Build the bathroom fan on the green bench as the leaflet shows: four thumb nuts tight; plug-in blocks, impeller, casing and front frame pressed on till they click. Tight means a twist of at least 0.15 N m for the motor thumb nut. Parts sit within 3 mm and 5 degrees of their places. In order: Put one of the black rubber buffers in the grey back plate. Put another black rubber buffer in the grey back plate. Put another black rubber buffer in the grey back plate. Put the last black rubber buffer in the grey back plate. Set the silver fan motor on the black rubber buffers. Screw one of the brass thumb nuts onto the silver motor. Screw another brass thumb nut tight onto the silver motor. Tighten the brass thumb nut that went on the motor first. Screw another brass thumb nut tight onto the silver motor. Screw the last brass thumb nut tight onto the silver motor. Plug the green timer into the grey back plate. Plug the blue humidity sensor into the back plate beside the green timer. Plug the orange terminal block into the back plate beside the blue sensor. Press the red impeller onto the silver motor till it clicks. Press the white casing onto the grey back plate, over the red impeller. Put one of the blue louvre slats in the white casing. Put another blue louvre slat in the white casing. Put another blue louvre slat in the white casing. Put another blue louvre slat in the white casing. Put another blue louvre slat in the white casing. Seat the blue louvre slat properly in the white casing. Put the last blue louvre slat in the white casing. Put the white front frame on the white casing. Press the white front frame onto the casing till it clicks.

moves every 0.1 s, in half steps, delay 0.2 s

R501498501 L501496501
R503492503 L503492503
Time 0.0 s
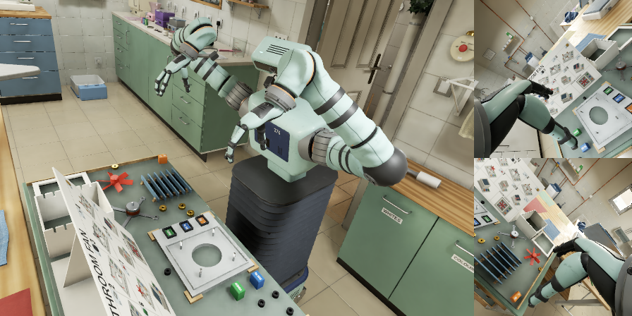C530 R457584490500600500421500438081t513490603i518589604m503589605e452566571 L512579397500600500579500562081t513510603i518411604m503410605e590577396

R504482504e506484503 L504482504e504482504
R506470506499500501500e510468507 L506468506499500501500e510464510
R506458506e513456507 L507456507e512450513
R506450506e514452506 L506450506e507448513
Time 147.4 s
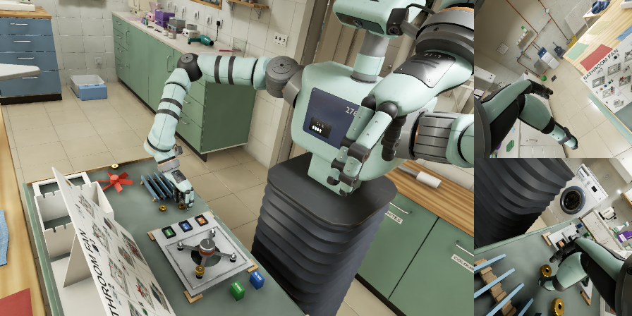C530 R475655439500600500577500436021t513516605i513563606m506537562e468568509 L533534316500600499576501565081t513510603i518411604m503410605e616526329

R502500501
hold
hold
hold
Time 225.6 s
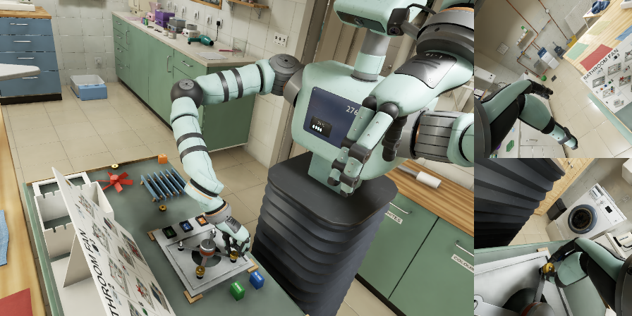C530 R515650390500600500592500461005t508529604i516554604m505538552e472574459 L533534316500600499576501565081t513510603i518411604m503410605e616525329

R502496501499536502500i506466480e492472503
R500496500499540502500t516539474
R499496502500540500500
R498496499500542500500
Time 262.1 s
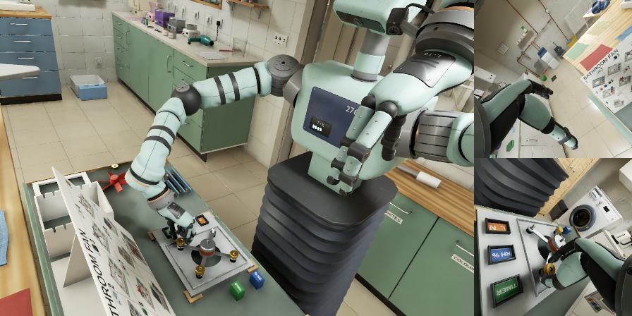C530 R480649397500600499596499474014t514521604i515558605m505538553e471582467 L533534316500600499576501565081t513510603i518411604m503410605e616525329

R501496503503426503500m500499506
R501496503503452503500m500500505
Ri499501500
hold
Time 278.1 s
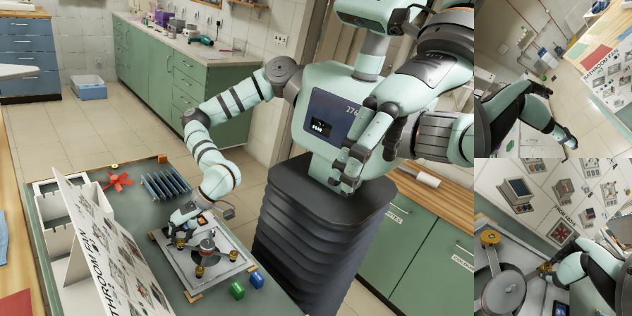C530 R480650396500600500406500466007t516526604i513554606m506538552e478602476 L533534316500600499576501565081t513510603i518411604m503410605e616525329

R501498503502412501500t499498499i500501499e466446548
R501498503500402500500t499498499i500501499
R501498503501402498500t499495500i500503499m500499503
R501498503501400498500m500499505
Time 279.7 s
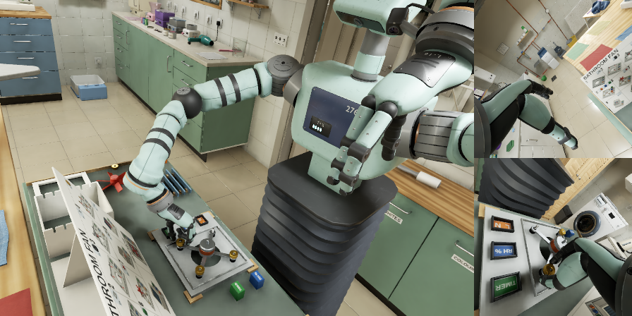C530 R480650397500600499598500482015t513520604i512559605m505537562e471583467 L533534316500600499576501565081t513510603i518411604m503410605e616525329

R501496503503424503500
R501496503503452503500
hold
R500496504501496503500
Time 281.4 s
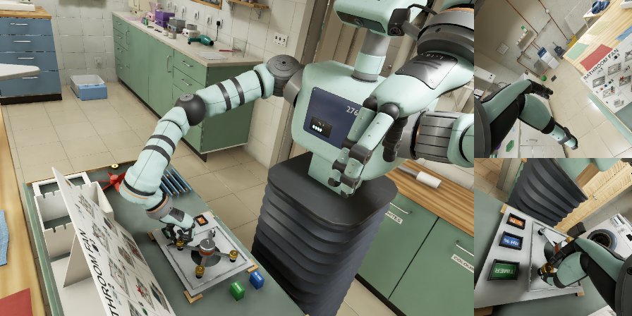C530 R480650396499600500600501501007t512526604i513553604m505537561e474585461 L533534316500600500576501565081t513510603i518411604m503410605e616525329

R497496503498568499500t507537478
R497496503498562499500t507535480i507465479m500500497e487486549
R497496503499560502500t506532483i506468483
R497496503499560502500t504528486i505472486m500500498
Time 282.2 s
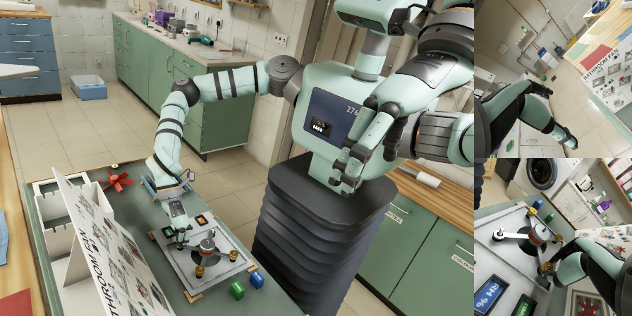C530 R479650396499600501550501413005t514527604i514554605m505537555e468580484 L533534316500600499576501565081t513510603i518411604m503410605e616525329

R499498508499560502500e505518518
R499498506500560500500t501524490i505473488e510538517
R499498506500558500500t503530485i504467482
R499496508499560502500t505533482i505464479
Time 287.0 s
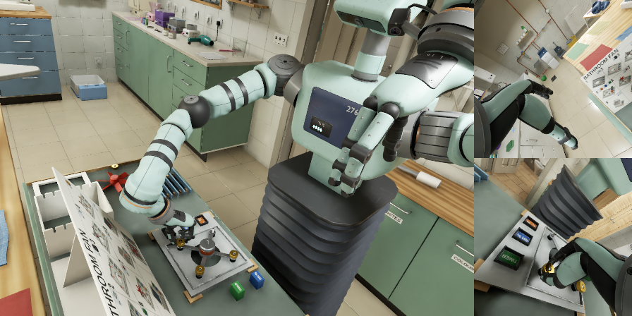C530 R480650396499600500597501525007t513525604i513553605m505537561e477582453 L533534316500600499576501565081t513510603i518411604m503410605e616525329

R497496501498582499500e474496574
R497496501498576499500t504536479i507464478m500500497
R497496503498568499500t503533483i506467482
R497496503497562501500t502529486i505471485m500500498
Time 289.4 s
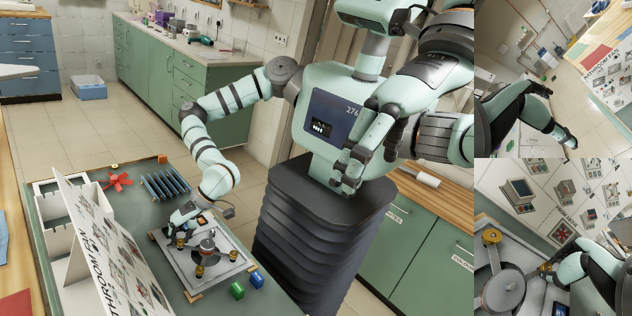C530 R480650396500600500407500464007t516526604i514553605m506538553e476597475 L533534315500600499576501565081t513510603i518411604m503410605e616525329

Rt499517494i502483493
R501498503500492500500t500506498i500494498
R501498503500478500500t500499500i499500500
R501498503500448500500t500498500i499501500e480468531
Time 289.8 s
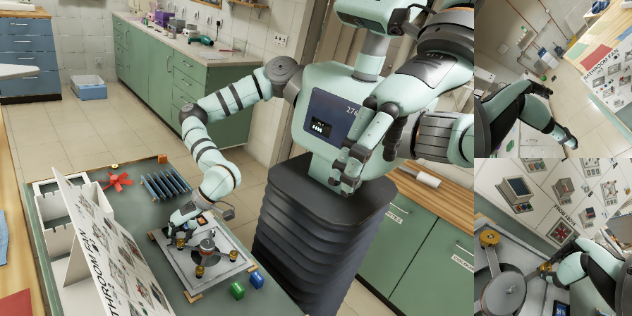C530 R479650397500600500405500468007t515526604i514553605m506538553e476598475 L533534316500600499576501565081t513510603i518411604m503410605e616525329

R501498503500418500500t499498500i500501500
R501496503500402500500t499498500i500502500
R501498503501400498500t500497500i501502500
R501498503499398497500i501501499e474434524
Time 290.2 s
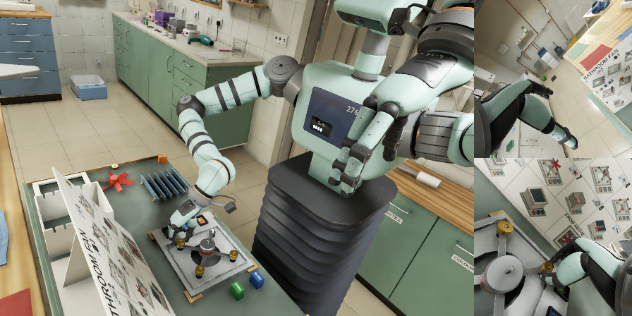C530 R480650396499600501423500436011t516524604i513556605m506538553e472592481 L533534316500600499576501565081t513510603i518411604m503410605e616525329

R501496503499400497500t500498500
R502494501499414497500
R502494501499428497500e488426462
R497494501498432499500i500498500e496462470
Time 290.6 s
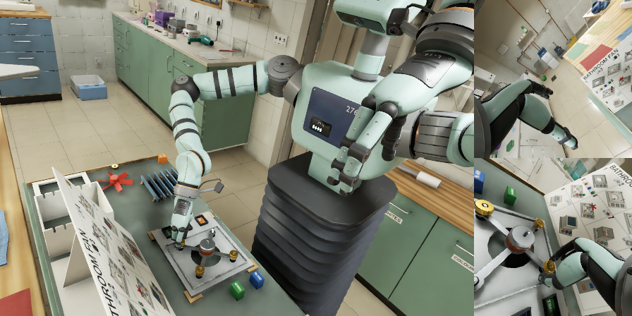C530 R480651397499600502487502401015t516521604i514560605m506538553e467578486 L533534316500600499576501565081t513510603i518411604m503410605e616525329

R496492500497426501500e506528492
R500494500498414499500
R501496503499408497500i500498500
R504496502499404497500
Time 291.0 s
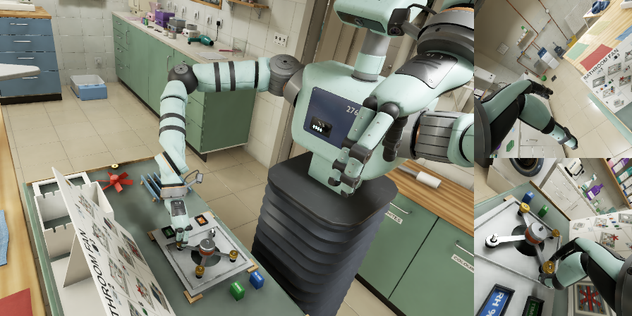C530 R479650397498600501541502409015t515521604i514559605m506538553e466572481 L533534316500600499576501565081t513510603i518411604m503410605e616525329

R502496501501402498500
R503496499502402501500i500498500
R502498501502402501500i500499500
R502496501502402501500
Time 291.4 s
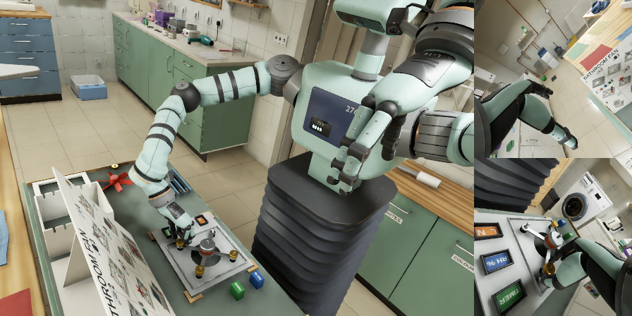C530 R479650397500600500591500458014t515521604i514558605m506538553e470582471 L533534316500600499576501565081t513510603i518411604m503410605e616525329

R502496501501414503500t499499500m500499502
R501496503503430503500i499501500m500499505
R500496504503456503500t498499500m500498506
Ri499501500m500499506
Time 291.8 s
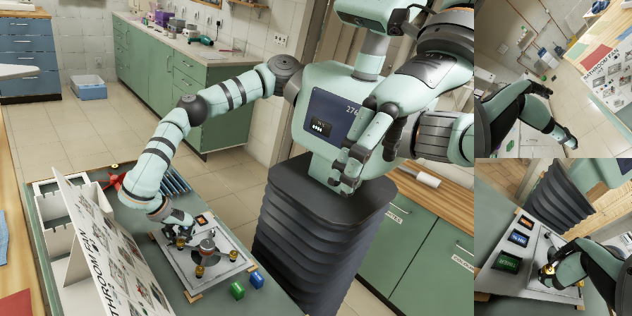C530 R480650396501600499596499527014t515521604i514557605m506538553e477583453 L533534316500600499576501565081t513510603i518411604m503410605e616525329

Rm500500505
Ri500501500m500500502
R501498503499500502500t499501500i500499500m500501502
R502498501t499504500i500496500
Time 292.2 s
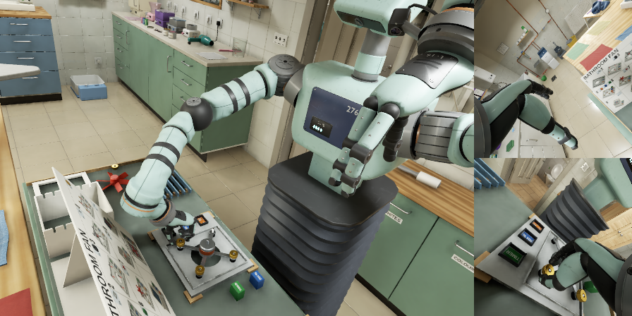C530 R480650396500600500589500545014t513520604i513558605m506536560e480583448 L533534316500600499576501565081t513510603i518411604m503410605e616525329

R502496501500504500500
R502496501500512500500t500504500i500496500
R499498502500520500500t500503500i500497500
R499498502500544500500i500497499
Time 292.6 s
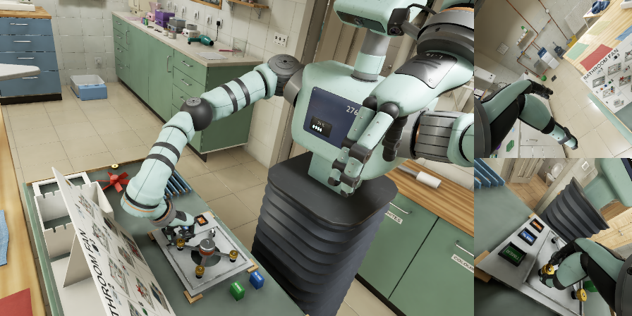C530 R480650396500600500590500544011t513523604i513555605m506537562e480583448 L533534316500600499576501565081t513510603i518411604m503410605e616525329

R499496502500572500500t502519493i503480492m500500498
R499498502497586501500t504533484i506467482m500500497
R497496501497590501500t506538478i508463476
R497496501498584499500i508463476m500500497
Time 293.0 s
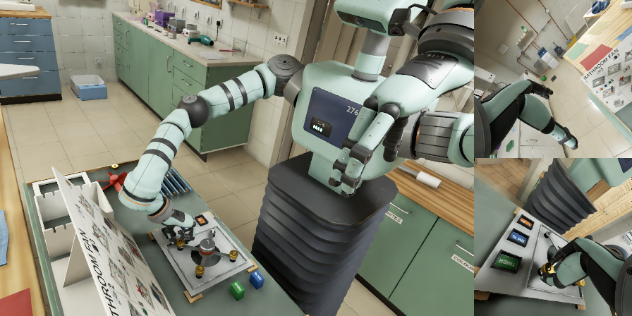C530 R480650396499600501598500521008t512524604i513554605m506537562e476583455 L533534316500600499576501565081t513510603i518411604m503410605e616525329

R497496501498578499500i508462475
R497496503498570499500t506535480i508463477m500500497e483490558
R497496503498564499500t505533482i507465479
R497496503498560499500t504529485i506468483m500500497
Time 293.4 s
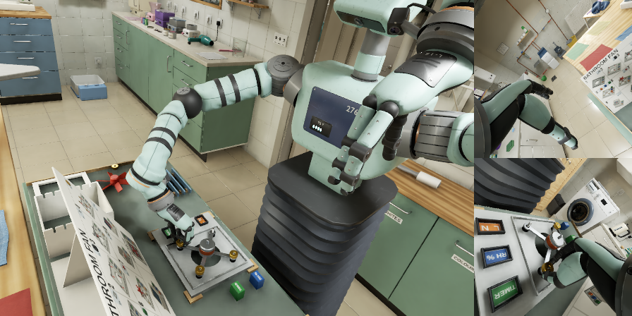C530 R479650396499600501588501452005t513527603i514553605m506537558e471584472 L533534316500600499576501565081t513510603i518411604m503410605e616525329

R497496503498558499500t503527488i506471486
R496496505497560501500t502524490i505473488m500500498
R496496505499560502500t501522491i504475489m500500498
R496498505500558500500t500519492i504477490m500501498
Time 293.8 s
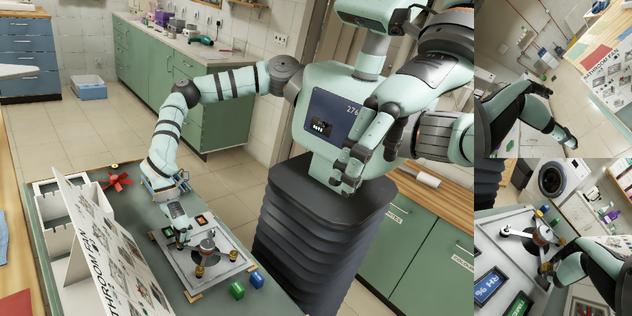C530 R479650396500600501557501418005t514527604i513553605m506537555e468581481 L533534316500600499576501565081t513510603i518411604m503410605e616525329

R498498505500558500500t499517493i503478491
R499498506500558500500t500518492i502475489
R499498506499558502500t502525488i502469484
R498496505499560502500t504529486i504466481
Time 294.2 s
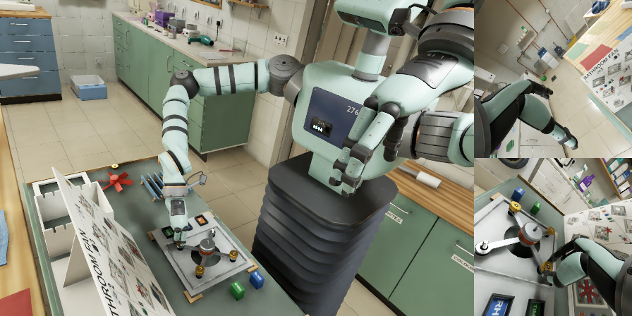C530 R479650396500600501521501402006t514528603i516554605m506538553e466576485 L533534316500600499576501565081t513510603i518411604m503410605e616525329

R497496507499560502500i506467482
R497498507499562502500
R497498507499566502500t503527487i505470484
R499498508499570502500t502525489i505472486
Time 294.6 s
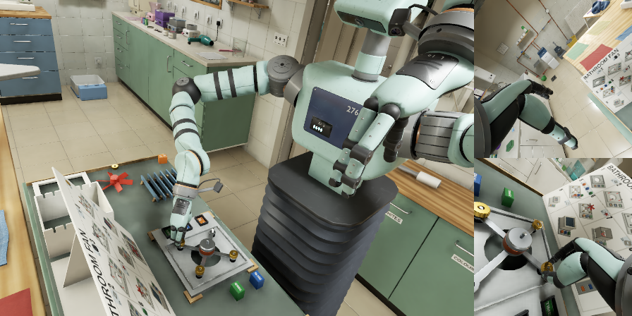C530 R479650396500600501478501403006t513527603i514554605m506538553e468583487 L533534315500600500576501565081t513510603i518411604m503410605e616525329

R499498506499576502500t501523490i505474488
R500498504501584503500t500522491i505475489
R500496504501586503500t499521492i504476490e532546442
R500496504501558503500t498520492i504477490
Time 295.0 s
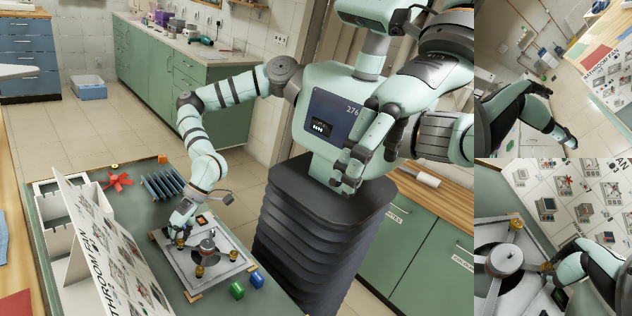C530 R479650396501600500428500431006t515527604i513553605m506538553e472593484 L533534315500600499576501565081t513510603i518411604m503410605e616525329

R501498503499524502500i504478490
Rt499520492i501479491
Rt501522491i502476489
R500496504t502520493i500479491
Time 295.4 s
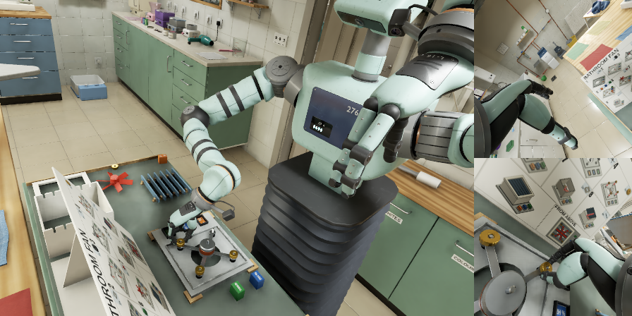C530 R479650396500600500405500468007t513526604i515553605m506538552e477600476 L533534315500600500576501565081t513510603i518411604m503410605e616525329

R501496503502492501500t504507498i494489496
R501498503502482501500t503499500i499500500
R500498504500456500500t501499500i503501500
R502498505501424498500t500499500i502502500
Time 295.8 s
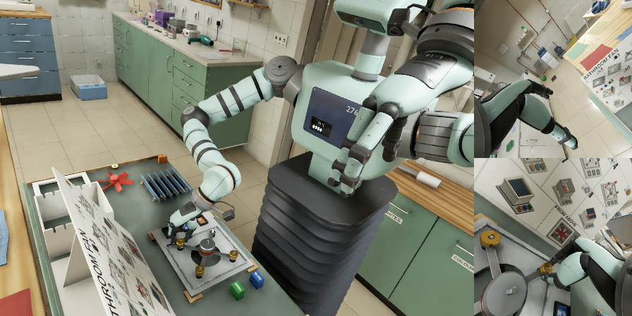C530 R479650396500600500406499467007t511526604i513553605m506538552e477600475 L533534316500600499576501565081t513510603i518411604m503410605e616525329

R501498503501404498500t500498500i501502500e466444553
R502496501498400499500t500497500i501502500
R502496501499400497500
R502496501501400498500
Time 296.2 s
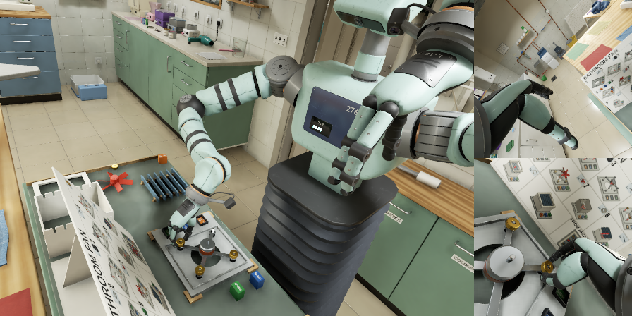C530 R479650397499600501434500425012t513523604i516557606m506538552e472592484 L533534316500600499576501565081t513510603i518411604m503410605e616525329

R502494501499408497500i500499499e477420483
R501494503497420497500
R496494500498428499500
R495494498500422500500i500499500e507522484
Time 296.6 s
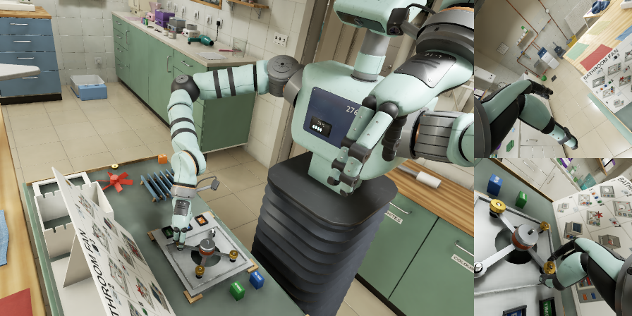C530 R480651397499600502493502400015t513521604i516559606m506538552e467578486 L533534316500600499576501565081t513510603i518411604m503410605e616525329

R500494500501410498500i500498500
R503494503499404497500
R504496502499402497500
R503496499501402498500i500498500
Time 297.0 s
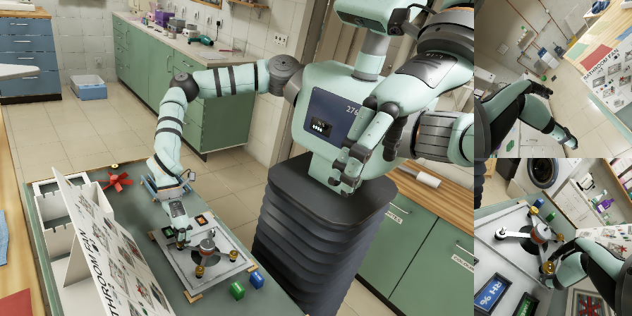C530 R479650396499600501557502418015t513521604i516559605m506538552e467578481 L533534316500600499576501565081t513510603i518411604m503410605e616525329

R503498499500402500500
R502496501502400501500
R502496501503404503500t500499500i499500500m500500501
R502496501501422503500i498501500m500499504
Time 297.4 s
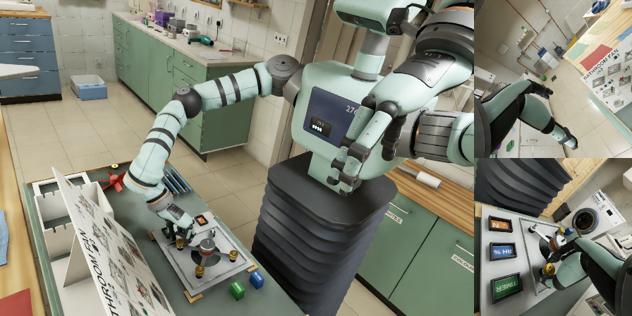C530 R479650396500600499598500479014t513521604i516557605m506538552e472584466 L533534316500600499576501565081t513510603i518411604m503410605e616525329

R501496503501444503500i498502500m500498506
R499496502503464503500i498502500m500499506e520490461
R499496502501478503500m499500505
Ri499501500m499500504
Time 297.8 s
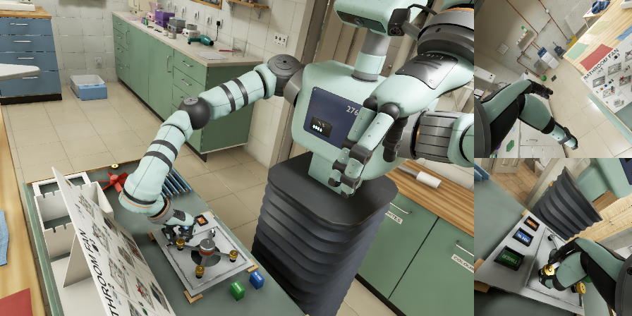C530 R480650396501600499593500537014t513520604i515557605m506537556e479584451 L533534315500600499576501565081t513510603i518411604m503410605e616525329

hold
hold
Rt499504500i499496500
R504498502500504500500
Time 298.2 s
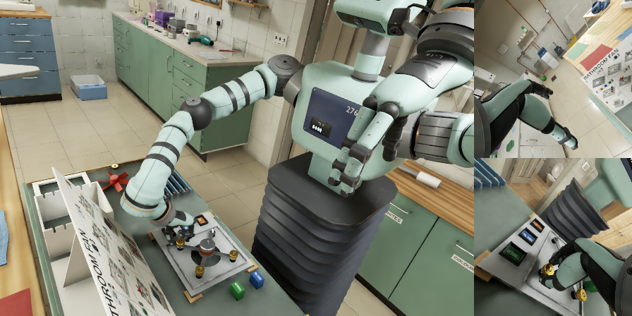C530 R479650396500600500589500546015t513520604i513559605m505536562e480582448 L533534316500600499576501565081t513510603i518411604m503410605e616525329

R502498501500512500500i500495500
R501498503500524500500t500503501i500495500e498514514
R501498503500552500500t501504499i501494498
R499498502500578500500t502520493i503480492m500500498
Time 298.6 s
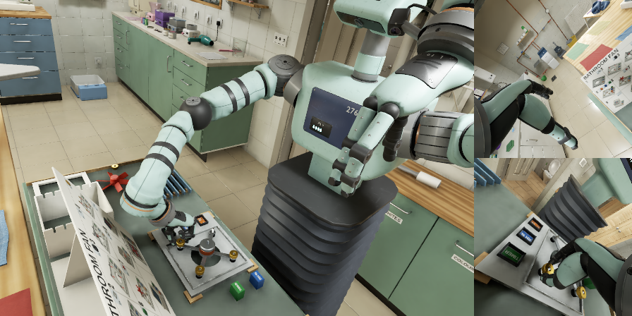C530 R480650396500600500592500540010t512523604i513555606m505536562e480583449 L533534316500600499576501565081t513510603i518411604m503410605e616525329

R497498501500588500500t505533483i507468482m500500497
R497496501498588499500t506537479i508464478
R497496501497582501500t506537479i508464477m500500497
R497496503497576501500i508463476e479494567
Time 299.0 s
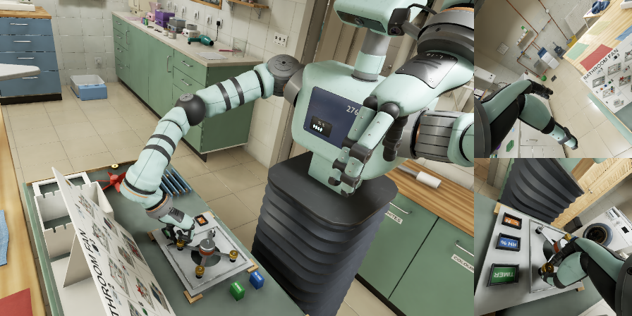C530 R480650396499600501599501484005t512527604i513553605m505536560e475585461 L533534316500600499576501565081t513510603i518411604m503410605e616525329

R497496503498570499500t505534480i507465478m500500497
R497496503498564499500t506530484i506468482
R497496503498560499500t506527487i505471485m500500497
R497496503498560499500t507524489i504473487
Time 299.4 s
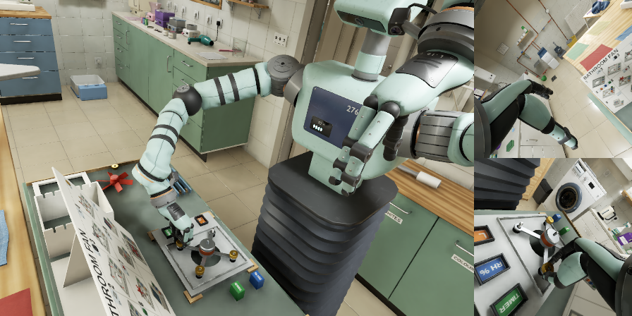C530 R479650396499600501579501439005t511527603i514553605m505536557e470585476 L533534316500600499576501565081t513510603i518411604m503410605e616525329

R498496505499560502500t507523490i504475488m500500498
R498496505499556502500t506522491i503477490m500501498
R498496505498534499500t507521492
R498496505498512499500i503477490
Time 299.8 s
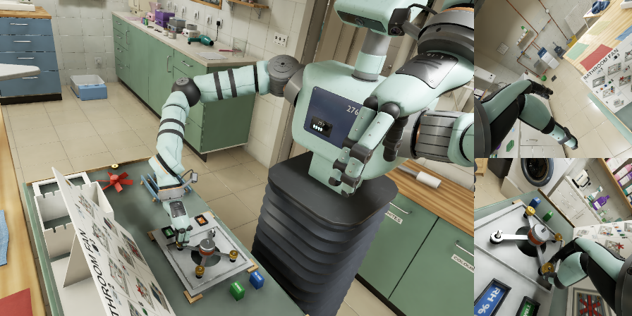C530 R480650396499600501540501409005t510527603i514553605m505536554e468581484 L533534316500600499576501565081t513510603i518411604m503410605e616525329

Rt508522491i502476489
Rt509525489i503473487
Rt510530485i505469483
Rt511535479i507464477
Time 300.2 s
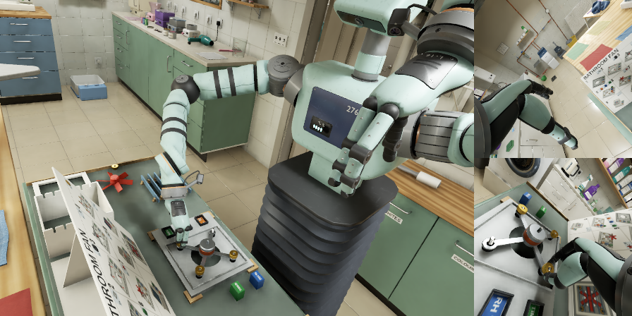C530 R480650396500600500531500405006t509527603i514553605m505537553e467580486 L533534316500600499576501565081t513510603i518411604m503410605e616525329

R498496504501504503500t511536478i507463476
hold
R496496505500506500500t512536478i507463476
R496496505500512500500
R496496505499518502500
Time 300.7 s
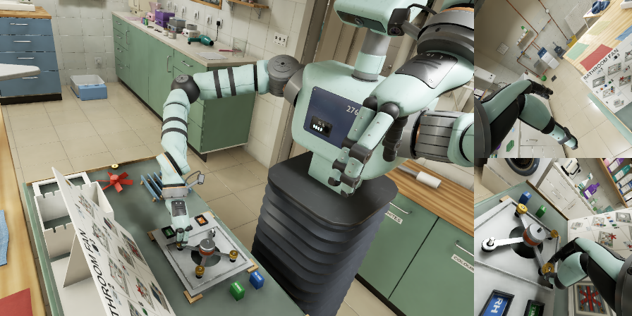C530 R480650396499600500530500405005t508528603i514553605m505537553e467580486 L533534316500600499576501565081t513510603i518411604m503410605e616525329

R494496504501530503500
R496496505502540501500t513536478
R496496505500544500500
R495496507499546502500
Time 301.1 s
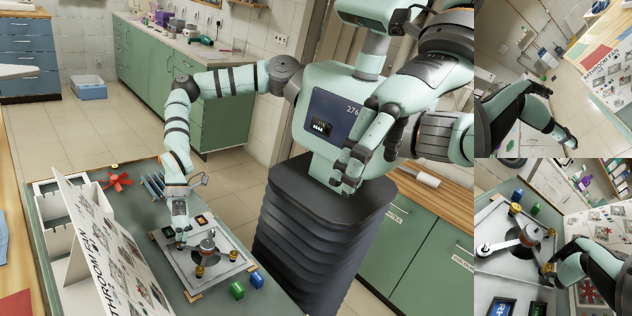C530 R480650396500600500520500402005t508528603i514553605m505537553e467580487 L533534316500600499576501565081t513510603i518411604m503410605e616525329

R495496507499546502500t515536478i507463477
R495496507499544502500
R493496506499528502500
hold
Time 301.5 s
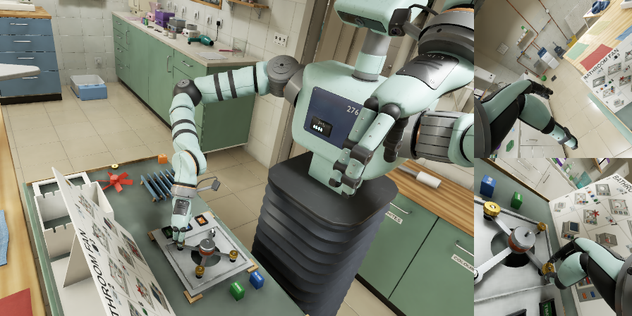C530 R480650396500600500484500401005t507528603i515553605m505537553e469585489 L533534315500600500576501565081t513510603i518411604m503410605e616525329

hold
R510498502t504523486i507470479
hold
Ri507469478
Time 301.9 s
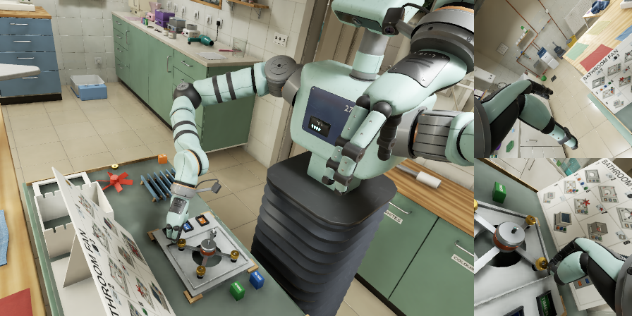C530 R477650397500600499472499404000t515542598i514544602m505537553e470587490 L531534316500600499576500565081t513510603i518411604m503410605e616525329

Rt505523484i508467475
R508500501500498500500t506523484i508466475
Ri508466475
Rt509523484
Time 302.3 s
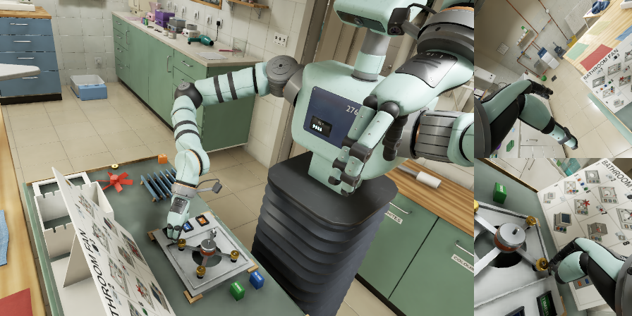C530 R477650397499600499472499404000t511543598i514545604m505537553e470587490 L533534316500600499576501565081t513510603i518411604m503410605e617525329

R520496500t508514491i505480485m500500501
R525496498t505493504i498509506m500500502
R519498497t502474510i495530513m500497507
Rt504469510i495533511m500499506
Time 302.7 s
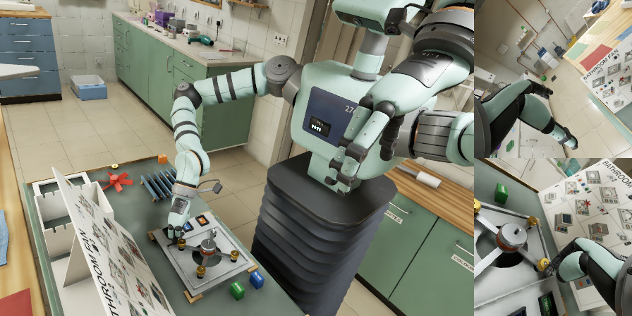C530 R478650397499600499473499404000t510551594i518523592m505538552e470587490 L532534316500600499576501565081t513510603i518411604m503410605e617525329

R499502502502494501500t504472509
R498506504502486501500t505474507m500500502
R498508505503462499500i497522507m500500502
R500512509503432499500t506475506
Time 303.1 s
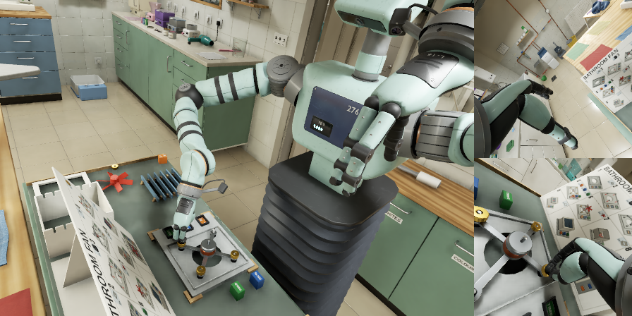C530 R481649396499600499475499403000t508542597i516537598m505537559e470587489 L533534316500600499576501565081t513510603i518411604m503410605e616525329

R499514508503418499500t504480504i497516504m500500502
R497516503502416501500t501492501i498516504
R497516501502426501500t499502500i498516504
R502514501502442501500t499505500i498518504m500500501
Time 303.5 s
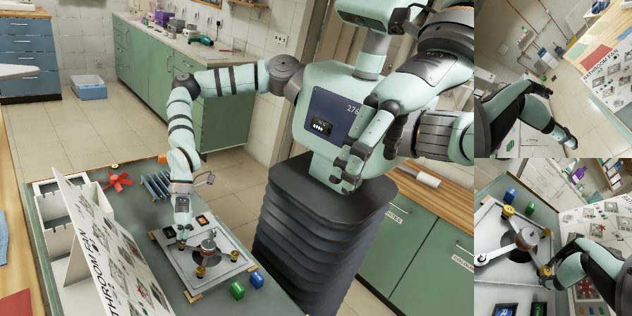C530 R481648396499600499510500401011t513519604i514550602m505537561e467577486 L533533316500600499576501565081t513510603i518411604m503410605e616525329

R505516502502458501500i498520504
R502500501500474500500t500503500i500501500
R501494503500488500500i501492499
R500494504i501491499
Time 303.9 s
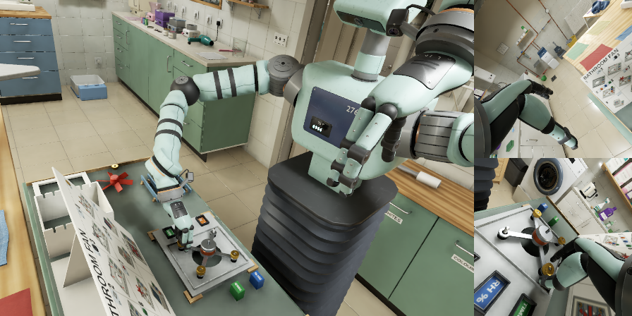C530 R481650396499600499557500418021t513518605i512566606m505537562e468580481 L533534316500600499576501565081t513510603i518411604m503410605e616525329

hold
Ri500497500
hold
hold
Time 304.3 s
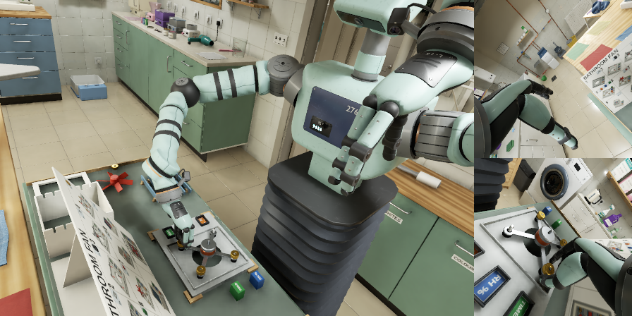C530 R481650396499600499563500423016t513520605i513560606m505537562e468580481 L533533316500600499576501565081t513510603i518411604m503410605e616525329

hold
R502498501
hold
hold
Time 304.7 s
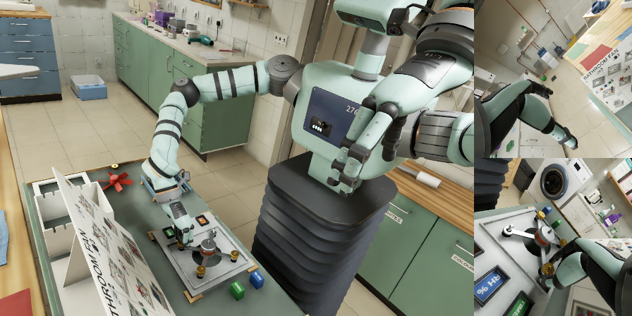C530 R480650396499600500563500423015t513520605i513559606m505537562e468580481 L533534316500600499576501565081t513510603i518411604m503410605e616525329

hold
Rt500504500i500495500
Rt500505500i500493500
R499496502500502500500t499505500i500493500
R499496502500504500500t499505500i500498500
